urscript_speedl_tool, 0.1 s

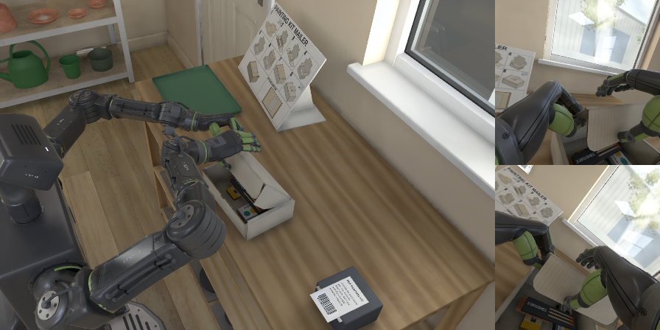R -2 871 906, 47 84 29, 71 -55 44, 77, tips 14 1 124, 21 93 125, 4 93 125, -12 94 121, -28 95 107. L -4 891 972, 64 48 -60, -77 43 -47, 1, tips 13 -28 124, 21 -42 123, 4 -46 124, -12 -49 120, -28 -48 109. Base. Camera 1843, 2 71 70, 100 -2 0

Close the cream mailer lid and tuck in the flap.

speedl(in_tool([-0.005, -0.040, 0.006, -0.16, 0.03, 0.11]), a=5) # right
rq_move(56) # right
set_thumb([0.000, 0.000, 0.000]) # right
set_index([0.000, 0.000, 0.000]) # right
set_middle([0.000, 0.000, 0.000]) # right
set_ring([0.000, 0.000, 0.000]) # right
set_little([0.000, 0.000, 0.000]) # right
speedl(in_tool([-0.012, 0.036, 0.002, 0.11, -0.05, 0.14]), a=5) # left
rq_move(255) # left
set_thumb([0.000, 0.000, 0.000]) # left
set_index([0.000, 0.000, 0.000]) # left
set_middle([0.000, 0.000, 0.000]) # left
set_ring([0.000, 0.000, 0.000]) # left
set_little([0.000, 0.000, 0.000]) # left
set_base([0.000, 0.000, 0.00])
